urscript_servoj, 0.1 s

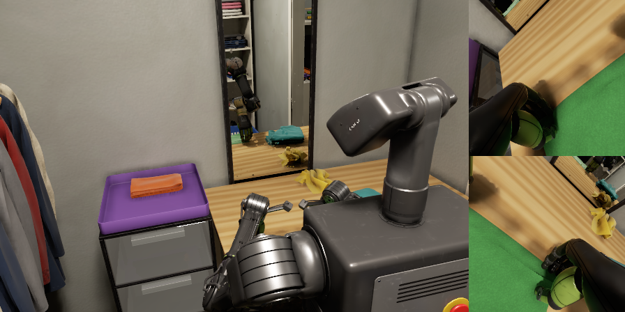R joints 37 12 -34 88 14 -84 30, 562 -104 818, -7 -1 -100, 100 5 -7, 30, tips 15 25 124, 21 69 126, 4 70 125, -13 69 122, -27 72 109. L joints 37 12 -33 87 14 -83 29, 568 109 817, -8 1 -100, -100 5 8, 16, tips 15 -33 124, 21 -63 125, 4 -64 125, -12 -59 121, -27 -61 109. Torso joints 409. Base. Camera -411 350 1580, 90 -17 -40, -21 -98 -6
servoj([0.6374, 0.2165, -0.5895, 1.5434, 0.2398, -1.4617, 0.5199]) # right
rq_move(175) # right
set_thumb([0.015, 0.025, 0.124]) # right
set_index([0.021, 0.069, 0.126]) # right
set_middle([0.004, 0.070, 0.125]) # right
set_ring([-0.013, 0.069, 0.122]) # right
set_little([-0.027, 0.072, 0.109]) # right
servoj([0.6497, 0.2141, -0.5826, 1.5146, 0.2440, -1.4553, 0.5133]) # left
rq_move(213) # left
set_thumb([0.015, -0.033, 0.124]) # left
set_index([0.021, -0.063, 0.125]) # left
set_middle([0.004, -0.064, 0.125]) # left
set_ring([-0.012, -0.059, 0.121]) # left
set_little([-0.027, -0.061, 0.109]) # left
set_torso([0.409])
set_base([0.000, 0.000, 0.0000])

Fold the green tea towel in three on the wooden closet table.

servoj([0.6227, 0.2225, -0.5899, 1.5609, 0.2397, -1.4698, 0.5238]) # right
rq_move(168) # right
set_index([0.021, 0.072, 0.126]) # right
set_middle([0.004, 0.072, 0.126]) # right
servoj([0.6388, 0.2192, -0.5831, 1.5370, 0.2421, -1.4660, 0.5183]) # left
set_thumb([0.015, -0.032, 0.124]) # left
set_index([0.021, -0.063, 0.124]) # left
set_ring([-0.012, -0.060, 0.121]) # left
set_base([0.000, 0.000, -0.0001])
